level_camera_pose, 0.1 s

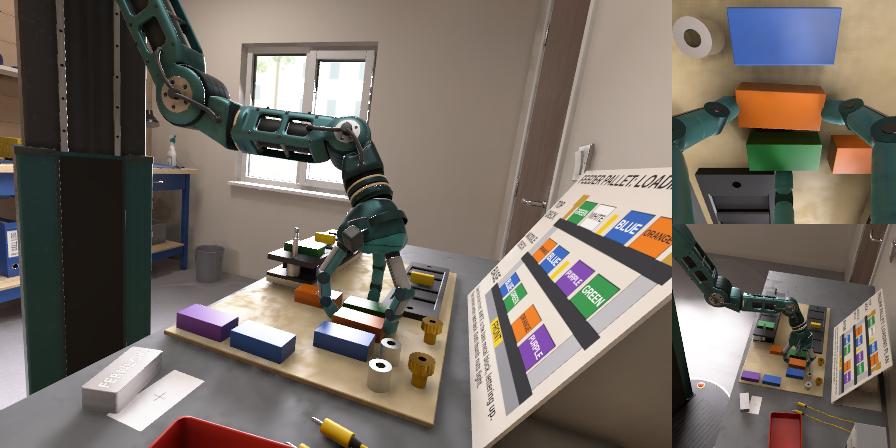R 61 203 473, 0 100 0, -62 0 78, 81, tips 0 -51 153, 38 22 153, -46 26 152. Base. Camera 235, 2 17 98, 99 -10 0
R515551368500600500438500578081t500500500i500500500m500500500 B500500500

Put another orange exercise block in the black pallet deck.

R515551368500600500438500578066t500515498i489494498
